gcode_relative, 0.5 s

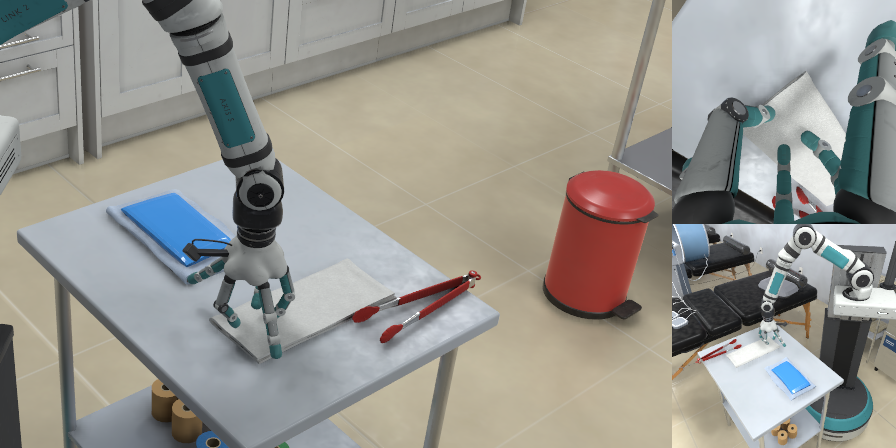R 143 -474 44, 1 0 -100, 69 -72 0, 45, tips 0 -31 146, 112 -36 130, 18 25 147, -18 25 147, -112 -37 129. Camera -1278 -594 1179, 83 0 -55, 6 -99 9

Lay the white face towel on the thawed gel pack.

G91 G1 X2.1 Y-3.0 Z-12.1 A0.0 B0.5 C0.5 S45.5
